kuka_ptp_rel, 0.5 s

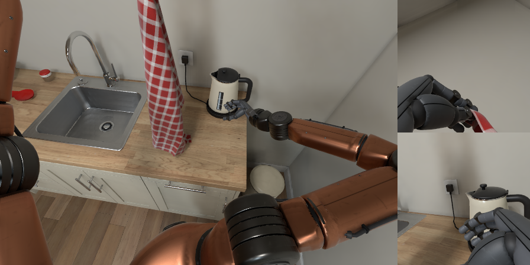R joints -59 -59 -98 127 -6 -5 -16, 391 -430 226, 63 57 -53, 71 -70 8, 50, tips 13 8 104, 17 71 105, 3 71 105, -11 71 102. L joints -12 66 100 43 -61 39 -16, 528 -240 704, 19 -84 -51, -27 46 -85, 0, tips 13 -41 104, 19 -45 106, 3 -37 104, -10 -38 103. Torso joints 279. Head -36 52. Camera 41 -44 752, 50 -36 -79, -59 -81 0

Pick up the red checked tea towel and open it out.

R: GRIP(50.3)
L: GRIP(0.5)
